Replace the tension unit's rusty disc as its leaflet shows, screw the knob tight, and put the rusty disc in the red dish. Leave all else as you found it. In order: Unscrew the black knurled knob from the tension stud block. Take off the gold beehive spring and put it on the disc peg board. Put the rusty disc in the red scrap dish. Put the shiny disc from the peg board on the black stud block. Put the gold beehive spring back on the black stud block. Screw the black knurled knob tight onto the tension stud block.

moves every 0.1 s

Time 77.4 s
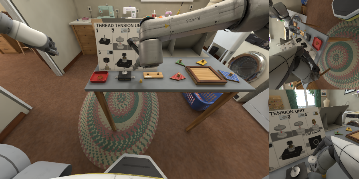C546 R504574367450577538560500580017t515527634i516572635m507548568r489547560e594508317 L396553363474571566405468496013t515470634i516431635m507451569r489454561e356520254 E505546

R483501494502485503500t501512497 Lt498492498
R484503496501492502500t501512497 Lt498492498
R488504498t501512497e490502505 Lt498492498
R493502499t501512498 Lt498492498
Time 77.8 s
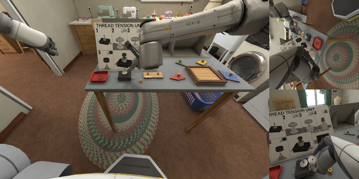C546 R497575365443576532549500587017t515527634i516572635m507548568r489547560e593509318 L396553363474571566405468496013t515470634i516431635m507451569r489454561e356520254 E505546

R499500499t501512498 Lt498492498
Rt501512497 Lt498492498
Rt501513497 Lt498492498
Rt501513497 Lt498492498
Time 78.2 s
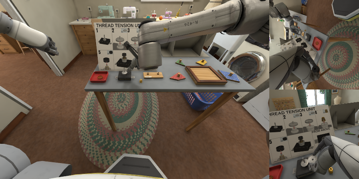C546 R496575365443576532549500587016t515527634i516572635m507548568r489547560e593509318 L396552363474571566405468496013t515470634i516431635m507451569r489454561e356520254 E505546

Rt501512497 Lt498492498
Rt501512497 Lt498492498
Rt501512497 Lt498492498
Rt501512497 Lt498492498
Rt501512497 Lt498492498
Rt501512497 Lt498492498
Rt501512498 Lt498492498
Rt501512498 Lt498492498
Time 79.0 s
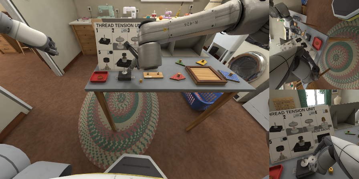C546 R496575365443576532549500587017t515527634i516572635m507548568r489547560e593509318 L396552363474571566405468496013t515470634i516431635m507451569r489454561e356520254 E505546

Rt501512498 Lt498492498
R499499500t501513497 Lt498492498
R496499502t501513497 Lt498492498
R492500504t501513497 Lt498492498
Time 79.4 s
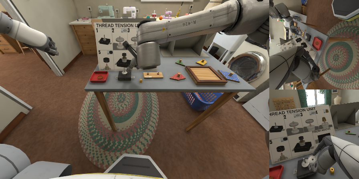C546 R495575366443576532549500587016t515527634i516572635m507548568r489547560e592509318 L396552363474571566405468496013t515470634i516431635m507451569r489454561e356520254 E505546

R489500505t501512497 Lt498492498
R487500506t501512497 Lt498492498
R488499506t501512497 Lt498492498
R490499505t501512497 Lt498492498
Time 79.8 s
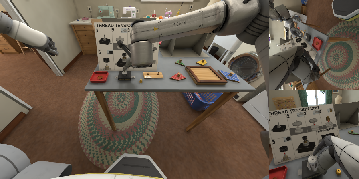C546 R490575369443576532549500587016t515527634i516572635m507548568r489547560e587510321 L396552363474571566405468496013t515470634i516431635m507451569r489454561e356520254 E505546

R492499504t501512497 Lt498492498
R494500503t500512497 Lt498492498
R497501502t500512497 Lt498492498
R499502501t500512497 Lt498492498
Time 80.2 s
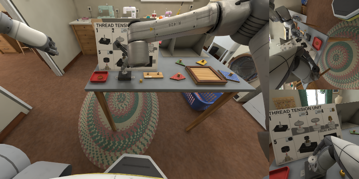C546 R487576370443576532549500587016t515527634i516572635m507548568r489547560e584511322 L396552363474571566405468496013t515470634i516431635m507451569r489454561e356520254 E505546

R500502501t500512497 Lt498492498
R501501500t500512497 Lt498492498
R501501500t500512497 Lt498492498
Rt500512497 Lt498492498
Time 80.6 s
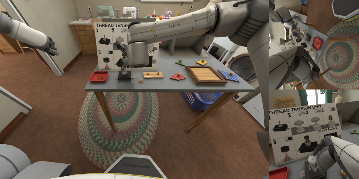C546 R487577371443576532549500587017t515527634i516572635m507548568r489547560e584512322 L396552363474571566405468496013t515470634i516431635m507451569r489454561e356520254 E505546

R501501499t500512497 Lt498492498
R501502499t500512497 Lt498492498
R501502499t500512497 Lt498492498
R501502499t500512497 Lt498492498
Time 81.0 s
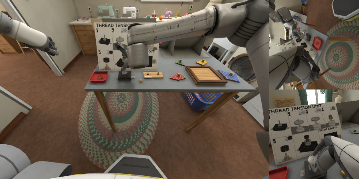C546 R487578371443576532549500587017t515527634i516572635m507548568r489547560e584513322 L396552363474571566405468496013t515470634i516431635m507451569r489454561e356520254 E505546

R501504499t500512497 Lt498492498
R500506499t500512498 Lt498492498
R501507499t500512498 Lt498492498
R501508499t500512498 Lt498492498
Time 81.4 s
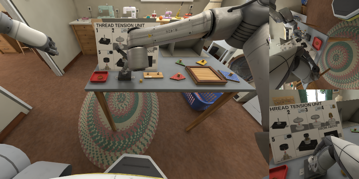C546 R487581371443576532549500587017t515527634i516572635m507548568r489547560e583514323 L396552363474571566405468496013t515470634i516431635m507451569r489454561e356520254 E505546

R501508499t500513497 Lt498492498
R501507499t500513497 Lt498492498
R501505499t500513497 Lt498492498
R501503499t500513497 Lt498492498
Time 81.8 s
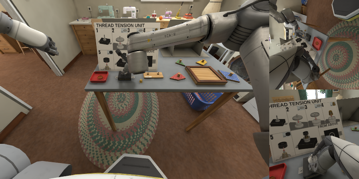C546 R487584371443576532549500587017t515527634i516572635m507548568r489547560e583516324 L396552363474571566405468496013t515470634i516431635m507451569r489454561e356520254 E505546

Rt500513497 Lt498492498
R500500499t500513497 Lt498492498
Rt500513497 Lt498492498
Rt500513497 Lt498492498
Rt500508498i501493498 Lt498492498
R501499499500499500500t500501500i500499500 Lt498492498
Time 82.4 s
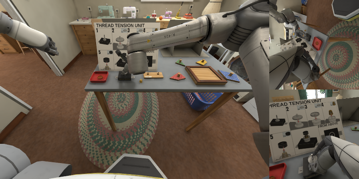C546 R487585371443576532549500587017t515527634i516572635m507548568r489547560e583517324 L396552363474571566405468496013t515470634i516431635m507451569r489454561e356520254 E505546

Rt500499500i500501500 Lt498492498
Lt498492498
Rt500499500i500501500 Lt498492498
Rt500499500 Lt498492498
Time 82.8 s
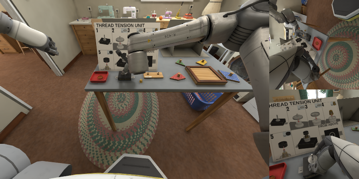C546 R487585371443576531548500588020t514525634i516574635m507548568r489547560e583517324 L396552363474571566405468496013t515470634i516431635m507451569r489454561e356520254 E505546

R502497498t499496500i500504500 Lt498492498
R506490496t499493500i500508500m500499505r500498504 Lt498492498
R512482493501501501500i500508500m500499506r500499505 Lt498492498
R519477489t499497500m500500506r500499506e517485489 Lt498492498
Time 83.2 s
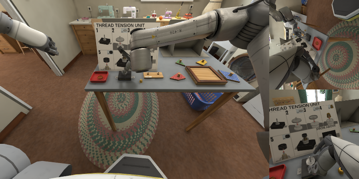C546 R490580369442575532549500587029t513519634i516582635m507547573r489546564e586514322 L396552363474571566405468496013t515470634i516431635m507451569r489454561e356520254 E505546

R526480485500502500500m499500507r500499506e522484486 Lt498492498
R535491480500503500500m499500506r500499505e527490485 Lt498492498
R541501477500504501500r500498504e531497485 Lt498492498
R543505476500505501500m500500502e532500485 Lt498492498
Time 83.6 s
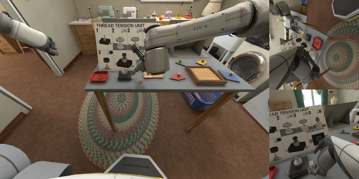C546 R506577361443574536553500585030t513518634i516583635m506547579r489544570e598509316 L396553363474571566405468496013t515470634i516431635m507451569r489454561e356520254 E505546

R541505477501505501500e530500484 Lt498492498
R536504479501504501500r500500501 Lt498492498
R528505483500504500500 Lt498492498
R518509490500503500500 Lt498492498
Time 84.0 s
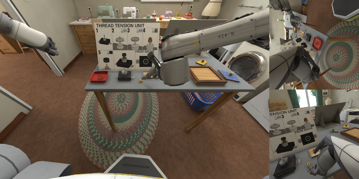C546 R520579354445573540558500581030t513518634i516583635m507547580r489543571e610509310 L396552363474571566405468496013t515470634i516431635m507451569r489454561e356520255 E505546

R509510495500502500500 Lt498492498
Lt498492498
Lt498492498
Lt498492498
Lt498492498
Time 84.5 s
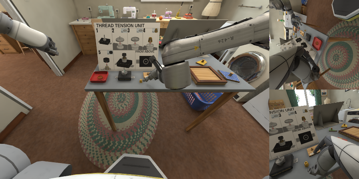C546 R521581353445573541559500581030t513518634i516583635m507547580r489544571e611511310 L396552363474571566405468496013t515470634i516431635m507451569r489454561e356520254 E505546

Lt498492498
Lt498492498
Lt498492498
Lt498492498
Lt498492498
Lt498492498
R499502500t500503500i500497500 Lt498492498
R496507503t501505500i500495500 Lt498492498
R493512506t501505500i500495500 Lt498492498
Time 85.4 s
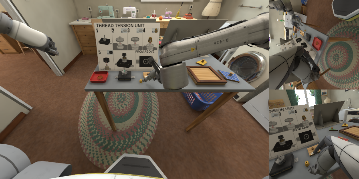C546 R519583354445573541559500581025t514522634i516580635m507547580r489544571e610512311 L396552363474571566405468496013t515470634i516431635m507451569r489454561e356520255 E505546

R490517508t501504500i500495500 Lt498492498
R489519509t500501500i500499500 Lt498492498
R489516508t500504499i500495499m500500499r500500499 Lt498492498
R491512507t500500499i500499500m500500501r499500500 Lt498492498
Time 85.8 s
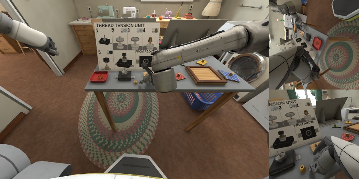C546 R514591358445573540559500581019t514526634i516576635m507547579r489544571e604518317 L396553363474571566405468496013t515470634i516431635m507451569r489454561e356520254 E505546

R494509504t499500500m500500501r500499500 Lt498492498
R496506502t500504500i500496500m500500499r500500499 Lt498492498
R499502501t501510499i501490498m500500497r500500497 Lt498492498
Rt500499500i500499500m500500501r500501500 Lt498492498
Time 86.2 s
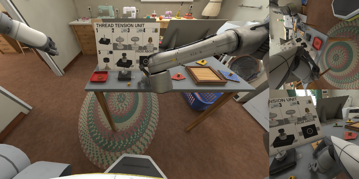C546 R513593359445573541559500581011t515531633i517570634m507547578r489543569e602521319 L396552363474571566405468496013t515470634i516431635m507451569r489454561e356520254 E505546

Rt499497501m500500502 Lt498492498
Rr500500502 Lt498492498
Lt498492498
Lt498492498
Lt498492498
Lt498492498
Lt498492498
Lt498492498
R502497497t500499500i500502500 Lt498492498
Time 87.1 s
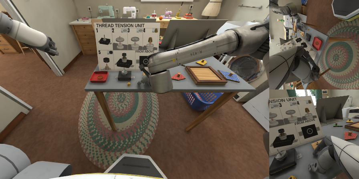C546 R513593359445573541559500581018t514526635i517575635m507547580r489543571e602521319 L396552363474571566405468496013t515470634i516431635m507451569r489454561e356520254 E505546

R507490494t499496500i499505500e505491494 Lt498492498
R513482490t499493500i500508500e512485488 Lt498492498
R517476487e518483483 Lt498492498
R517476487e518483482 Lt498492498
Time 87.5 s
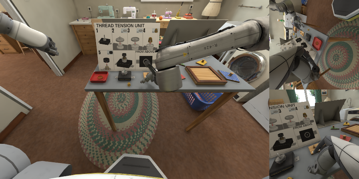C546 R519586355445573541559499581028t513520635i517582636m507547580r489543571e607515314 L396553363474571566405468496013t515470634i516431635m507451569r489454561e356520254 E505546

R514480489 Lt498492498
R509486493 Lt498492498
R504493496 Lt498492498
Lt498492498
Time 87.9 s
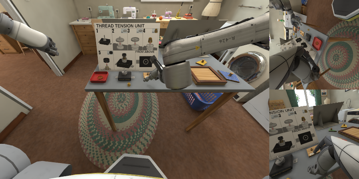C546 R521581353445573541559500581029t513519635i517583636m507547580r489543571e612511309 L396553363474571566405468496013t515470634i516431635m507451569r489454561e356520254 E505546

Lt498492498
Lt498492498
Lt498492498
Lt498492498
Lt498492498
Lt498492498
Lt498492498
Lt498492498
R498500499t501506500i500497500 Lt498492498
R491502497500498500500t501507500i499495500 Lt498492498
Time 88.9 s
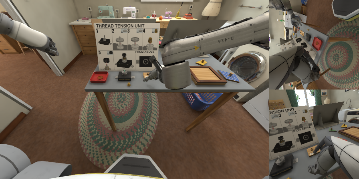C546 R520581353445573540559500581026t514522635i517581636m507547580r489543571e611511310 L396553363474571566405468496013t515470634i516431635m507451569r489454561e356520254 E505546

R482504495500496500500i500495500 Lt498492498
R473505493500494500500i500495500 Lt498492498
R467507492500493500500t500504499i500496499m500500499 Lt498492498
R467508493500493501500t500501500i500499500m500501500 Lt498492498
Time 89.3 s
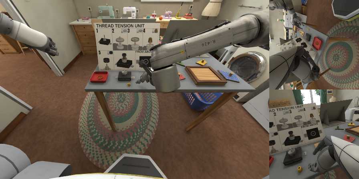C546 R508584350442574535551500586017t515527634i516576635m507547580r489543571e602513316 L396553363474571566405468496013t515470634i516431635m507451569r489454561e356520254 E505546

R471509495500494501500t500501500i500499500e476506514 Lt498492498
R478510499t500505499i500495499m500500499r500500499 Lt498492498
R483511502500498500500t500499500i500498500m500499500r501500500 Lt498492498
R486513504 Lt498492498
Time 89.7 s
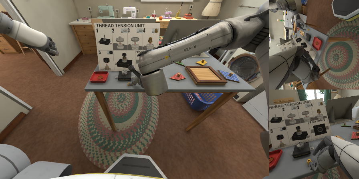C546 R498589350440574532547500588015t515529634i517574635m507547580r489543571e593516321 L396553363474571566405468496013t515470634i516431635m507451569r489454561e356520254 E505546

R489514505m500500501r500500501 Lt498492498
R492511504 Lt498492498
R495507502 Lt498492498
Lt498492498
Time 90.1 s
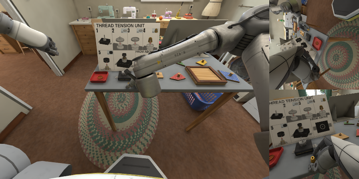C546 R494594351440574532547500588018t515526634i517575635m507547580r489543572e588520324 L396553363474571566405468496013t515470634i516431635m507451569r489454561e356520254 E505546

Lt498492498
R501499499 Lt498492498
Lt498492498
Lt498492498
Lt498492498
Lt498492498
Lt498492498
Lt498492498
Lt498492498
Rt501504500i500498500 Lt498492498
R501499500t501506500i500495500 Lt498492498
R502499501t501506500 Lt498492498
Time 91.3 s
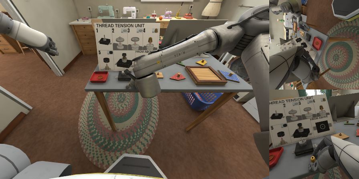C546 R494594352440573532547500588014t515529634i517573635m507547580r489543572e588520324 L396553363474571566405468496013t515470634i516431635m507451569r489454561e356520254 E505546

Rt501505500i500495500 Lt498492498
R501499499t501504500i500495500 Lt498492498
Rt501504500i500495500 Lt498492498
Rt501504500i500495500 Lt498492498
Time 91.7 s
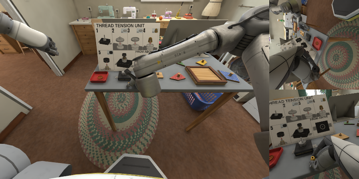C546 R495594352440573532547500588005t516535634i517567636m507547580r489543572e588520324 L396553363474571566405468496013t515470634i516431635m507451569r489454561e356520254 E505546

Rt501505500 Lt498492498
Rt500504499i500496499r500500499 Lt498492498
Rt500507497i501492497m500500497r500500497 Lt498492498
Rt501509497i502490497 Lt498492498
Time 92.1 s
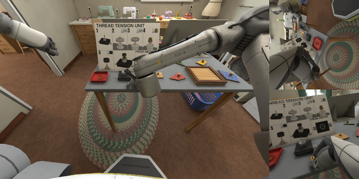C546 R495594352440573532547500588003t516536635i517565636m507547580r489544570e588520324 L396553363474571566405468496013t515470634i516431635m507451569r489454561e356520254 E505546

Rt501511497i502489497m500500496r500500497 Lt498492498
Rt501511497m500500497r500500497 Lt498492498
Rt501511497m500500497r500500497 Lt498492498
R501497499t501511497m500500497r500500497 Lt498492498
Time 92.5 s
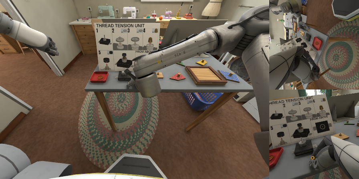C546 R495594352440573532547500588003t516537634i517564636m507547575r489544566e588520324 L396553363474571566405468496013t515470634i516431635m507451569r489454561e356520254 E505546

R501492499t501512497m500500497r500501497 Lt498492498
R501486499t501512496i501489496m500500497r500501497 Lt498492498
R501480500t501512496m500500497r500501497 Lt498492498
R502474503t501512496i502488496m500500497r500501497 Lt498492498
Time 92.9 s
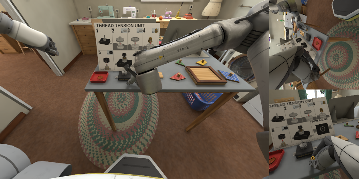C546 R495588352440573532547500588003t516537634i517564635m507547572r489545563e590517323 L396553363474571566405468496013t515470634i516431635m507451569r489454561e356520254 E505546

R504467510t501512496m500500497 Lt498492498
R507465517500501500500t501513496m500501497r500501499e512481487 Lt498492498
R508470522t501513496i502488496r500501499e511484488 Lt498492498
R506480523t501513496i502487496 Lt498492498
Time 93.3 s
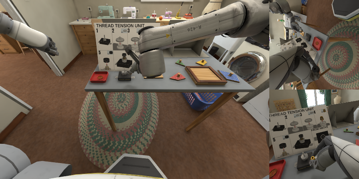C546 R497575359441574532548500588003t516537634i517564636m507548568r489546561e595509317 L396553363474571566405468496013t515470634i516431635m507451569r489454561e356520254 E505546

R501492519t501513496 Lt498492498
R498499512t501513496 Lt498492498
R499501505501501501500t501513496 Lt498492498
Rt501513496 Lt498492498
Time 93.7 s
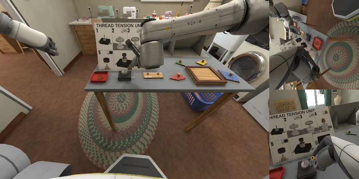C546 R497573365440573533548500588003t516537634i518564636m507548568r489546560e595509317 L396553363474571566405468496013t515470634i516431635m507451569r489454561e356520254 E505546

Rt501513496 Lt498492498
Lt498492498
Lt498492498
Lt498492498
Lt498492498
Lt498492498
Lt498492498
Lt498492498
Lt498492498
Lt498492498
Lt498492498
Lt498492498
R499499500 Lt498492498
